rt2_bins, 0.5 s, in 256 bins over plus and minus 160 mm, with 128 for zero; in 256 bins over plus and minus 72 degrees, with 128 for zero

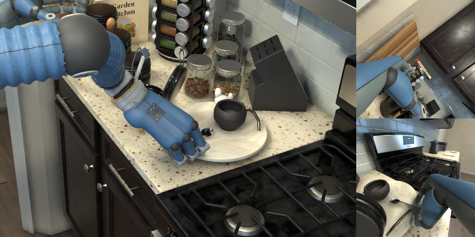R 833 -190 945, 44 15 -88, 31 -95 -1, 7, tips 30 51 176, 32 99 178, 11 70 120, -19 64 106. L 702 307 1175, 74 -68 -2, -68 -73 -9, 154, tips 26 17 196, 37 -167 199, 7 -168 200, -22 -169 194. Camera 128 -1282 1891, 44 71 -55, 87 -50 5

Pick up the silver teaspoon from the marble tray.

0 129 128 127 128 128 128 244 128 128 128 128 128 128 128 128 128 128 128 128 128 128 128 128 128 128 0 128 128 128 128 128 128 128 128 128 128 128 128
